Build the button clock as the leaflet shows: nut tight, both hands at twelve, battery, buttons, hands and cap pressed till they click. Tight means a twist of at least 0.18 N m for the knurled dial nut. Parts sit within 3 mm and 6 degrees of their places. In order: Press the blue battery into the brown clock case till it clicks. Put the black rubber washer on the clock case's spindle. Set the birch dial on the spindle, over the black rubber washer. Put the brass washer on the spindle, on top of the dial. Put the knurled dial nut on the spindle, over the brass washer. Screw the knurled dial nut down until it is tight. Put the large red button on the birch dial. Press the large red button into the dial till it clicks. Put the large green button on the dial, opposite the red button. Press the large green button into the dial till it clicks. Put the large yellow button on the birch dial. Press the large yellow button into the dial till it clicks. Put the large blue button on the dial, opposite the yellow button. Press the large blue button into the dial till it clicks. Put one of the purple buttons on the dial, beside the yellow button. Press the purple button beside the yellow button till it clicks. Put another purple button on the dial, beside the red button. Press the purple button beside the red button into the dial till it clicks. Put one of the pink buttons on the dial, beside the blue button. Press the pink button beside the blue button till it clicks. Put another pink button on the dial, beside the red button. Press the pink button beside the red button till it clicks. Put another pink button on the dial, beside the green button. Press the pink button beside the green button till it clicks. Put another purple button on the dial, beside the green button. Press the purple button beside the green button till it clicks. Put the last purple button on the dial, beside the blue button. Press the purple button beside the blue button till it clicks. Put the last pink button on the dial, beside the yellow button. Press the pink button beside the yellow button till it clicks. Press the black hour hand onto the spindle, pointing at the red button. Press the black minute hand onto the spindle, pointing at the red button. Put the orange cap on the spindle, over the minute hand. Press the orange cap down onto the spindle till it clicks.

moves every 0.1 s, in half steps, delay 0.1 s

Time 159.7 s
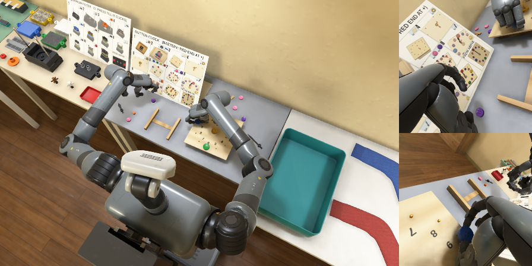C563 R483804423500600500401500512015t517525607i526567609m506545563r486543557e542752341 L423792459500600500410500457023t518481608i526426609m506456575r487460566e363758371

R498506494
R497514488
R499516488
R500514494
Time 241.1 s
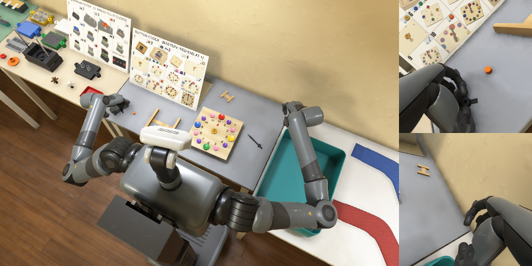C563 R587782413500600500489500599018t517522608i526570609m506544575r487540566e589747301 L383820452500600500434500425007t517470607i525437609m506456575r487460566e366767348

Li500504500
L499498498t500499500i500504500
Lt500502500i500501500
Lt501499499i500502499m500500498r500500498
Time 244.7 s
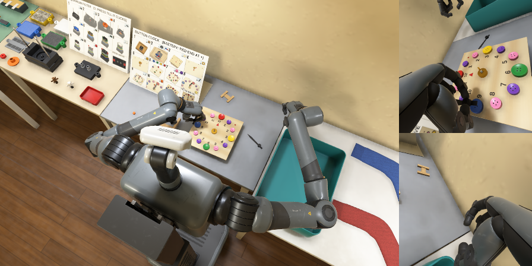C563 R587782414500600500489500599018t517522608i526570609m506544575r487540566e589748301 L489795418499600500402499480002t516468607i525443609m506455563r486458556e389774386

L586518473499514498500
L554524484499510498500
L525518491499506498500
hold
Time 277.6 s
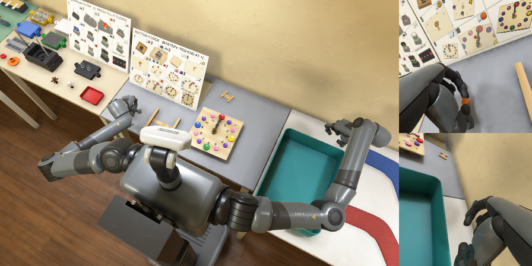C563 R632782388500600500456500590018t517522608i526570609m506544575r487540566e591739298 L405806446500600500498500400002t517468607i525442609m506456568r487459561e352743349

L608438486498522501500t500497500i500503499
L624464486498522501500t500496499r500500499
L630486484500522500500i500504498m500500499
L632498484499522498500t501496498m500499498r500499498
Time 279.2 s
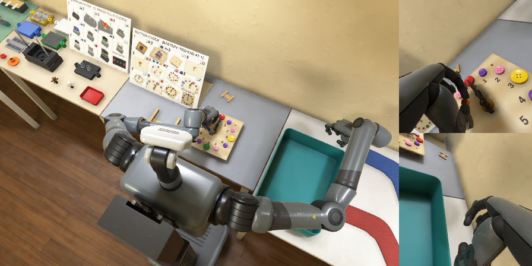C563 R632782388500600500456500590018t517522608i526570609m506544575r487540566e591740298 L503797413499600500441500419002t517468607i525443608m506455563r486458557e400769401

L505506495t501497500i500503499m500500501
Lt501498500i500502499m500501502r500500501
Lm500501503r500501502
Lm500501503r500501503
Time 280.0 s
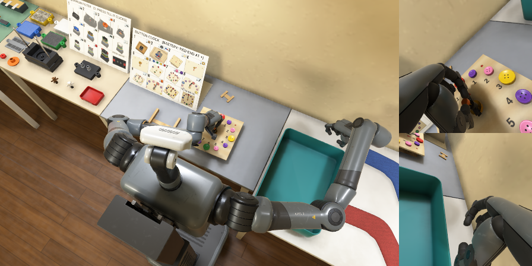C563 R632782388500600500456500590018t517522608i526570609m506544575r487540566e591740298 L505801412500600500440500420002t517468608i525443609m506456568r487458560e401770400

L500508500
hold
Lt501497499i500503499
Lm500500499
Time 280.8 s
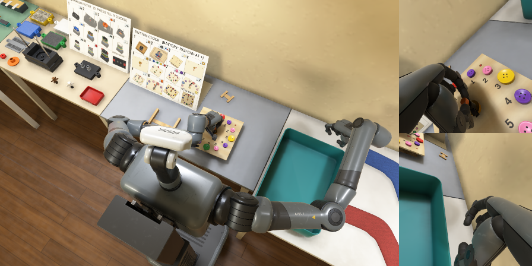C563 R632782388500600500456500590018t517522608i526570609m506544575r487540566e591740298 L505801412500600500440500420001t517468607i525443609m506456566r487458559e401770400

Lt501497499i500503498
L500504500t501498499i500502499m500500501r500501501
L500508500m500501502r500501502
Lm500501503r500501503
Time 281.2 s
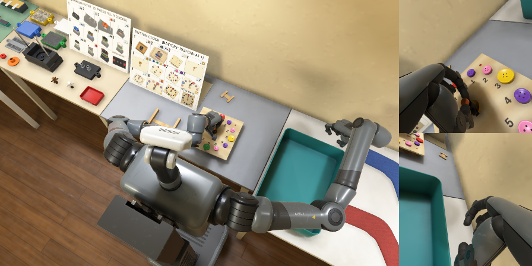C563 R632782388500600500456500590018t517522608i526570609m506544575r487540566e591740298 L505802412500600500440500420002t517468607i525443608m506455565r487458558e401770400

hold
hold
Lt500499500i500501500
Lt500499500i500501500m500500499r500500499
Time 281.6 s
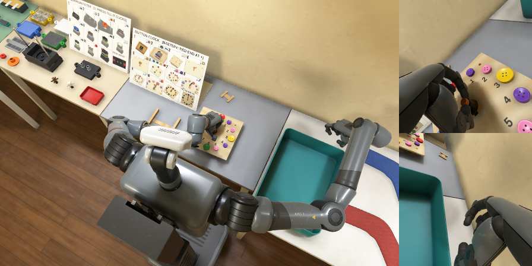C563 R632782388500600500456500590018t517522608i526570609m506544575r487540566e591740298 L505802412500600500440500420002t517469607i525443608m506456568r487459560e401770400

Lt500501500i500499500
Lt500502500i500498500
Lt500503500i500497500
Lt500503500i500497500
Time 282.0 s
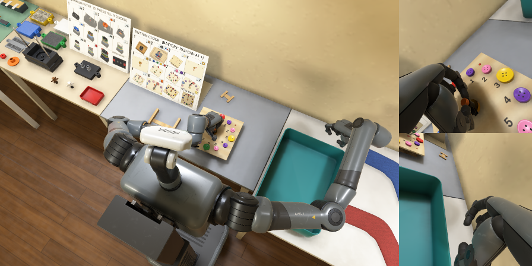C563 R632782388500600500456500590018t517522608i526570609m506544575r487540566e591740298 L505802412500600500440500420005t517471608i525442608m506456567r487459560e401770400

Lt500505500i500493500m500500503r500501503
Lt500502500m500500505r500501505
Lm500500506r500501505
Li500498501m500500505r500500504
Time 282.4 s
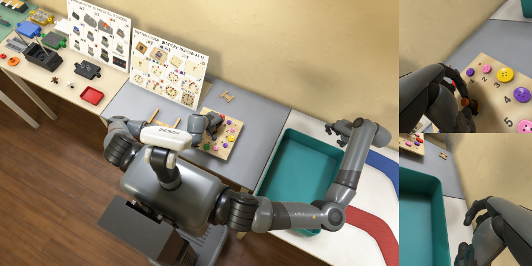C563 R632782388500600500456500590018t517522608i526570609m506544575r487540566e591740298 L505802412500600500440500420012t517474608i526435608m506456571r487460564e401770400

L500492500
L500480500m500500502r500500502
L495478495
L484486488
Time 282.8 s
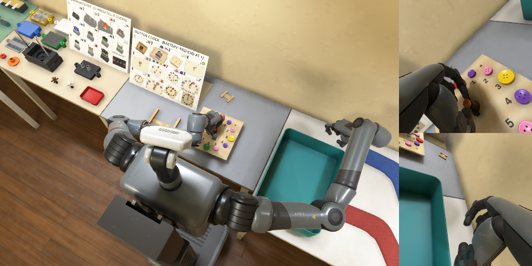C563 R632782388500600500456500590018t517522608i526570609m506544575r487540566e591740298 L505799412500600500440500420012t517474608i526434609m506456574r487460567e401770400

L479496485
L485504490
L492512494
L498518499
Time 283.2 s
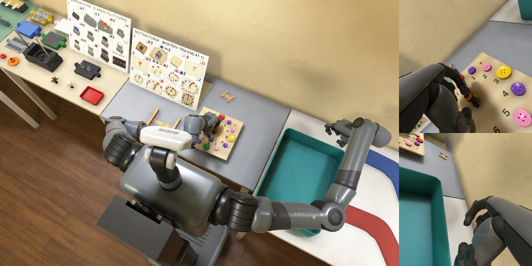C563 R632782388500600500456500590018t517522608i526570609m506544575r487540566e591740298 L502799409500600500440500420012t517474608i526434609m506456575r487460567e398770399

L498518499
L498516499i500499501
hold
Li500498502
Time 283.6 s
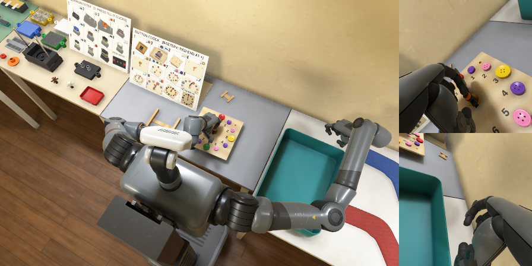C563 R632782388500600500456500590018t517522608i526570609m506544575r487540566e591740298 L502800409501600501440501420011t517474608i526435607m506456575r487460567e397770398

Li500498503
L496500499
L497480503e501488512
L496446509499502502500i500498502
L497408513i500501500
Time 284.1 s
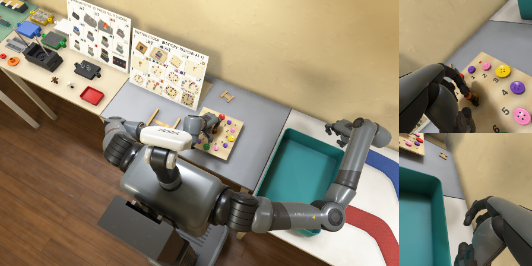C563 R632782388500600500456500590018t517522608i526570609m506544575r487540566e591739298 L501797410500600500440500420012t517474608i526433610m506456575r487460567e398768401

L494388516500504500500i500501499
L492382525500504500500
L486400547501504502500
L477430578501506502500
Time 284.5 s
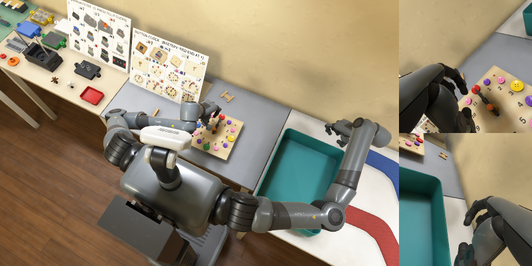C563 R632782388500600500456500590018t517522608i526570609m506544575r487540566e591739298 L500773415500600500438500422012t517474608i526434609m506456575r487460567e402762407

L464462600500506500500
L448484607
L428496596500504500500
L408500574500504500500
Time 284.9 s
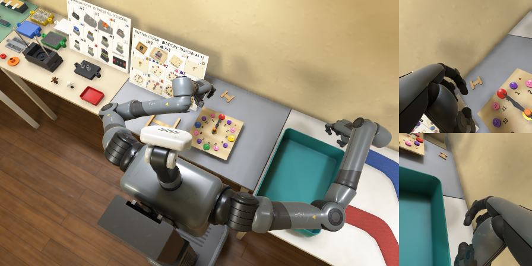C563 R632782389500600500456500590018t517522608i526570609m506544575r487540566e591739298 L490766436500600499435499424012t517474608i526434609m506456575r487460567e391757406

L393500557502504499500
L386500547502504499500
L385502543500504500500
L392506539
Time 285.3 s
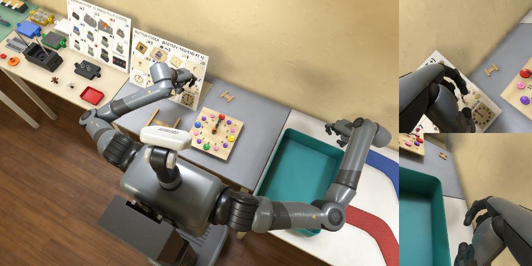C563 R632782388500600500456500590018t517522608i526570609m506544575r487540566e591739298 L467766448500600500432500427012t517474608i526434609m506456575r487460567e374754393

L412514534500502500500
L442524522501502502500
L468522513
hold
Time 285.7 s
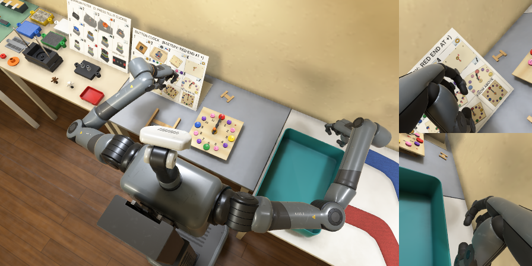C563 R632782389500600500456500590018t517522608i526570609m506544575r487540566e591739298 L451769454500600500431500428012t517474608i526434609m506456575r487460567e369755385

hold
hold
hold
L500502500
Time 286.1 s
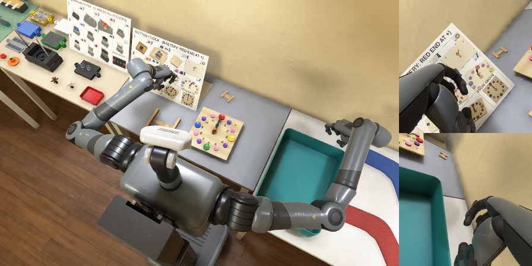C563 R632782388500600500456500590018t517522608i526570609m506544575r487540566e591739298 L450771455500600500431500428012t517474608i526434609m506456575r487460567e368755384

hold
hold
hold
hold
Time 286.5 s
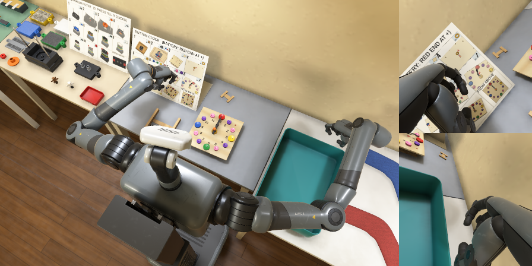C563 R632782388500600500456500590018t517522608i526570609m506544575r487540566e591739298 L450771455500600500431500428012t517474608i526434609m506456575r487460567e368755384

hold
hold
hold
hold
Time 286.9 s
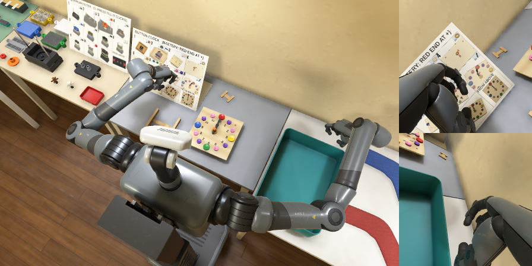C563 R632782388500600500456500590018t517522608i526570609m506544575r487540566e591739298 L450771455500600500431500428012t517474608i526434609m506456575r487460567e368755384

hold
hold
hold
hold
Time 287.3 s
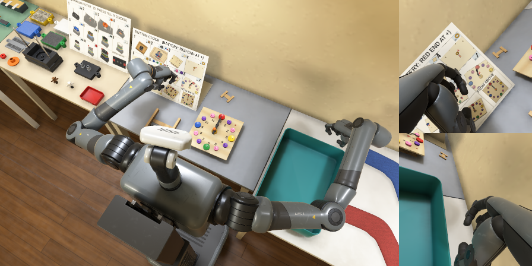C563 R632782388500600500456500590018t517522608i526570609m506544575r487540566e591739298 L450771455500600500431500428012t517474608i526434609m506456575r487460567e368755384

done
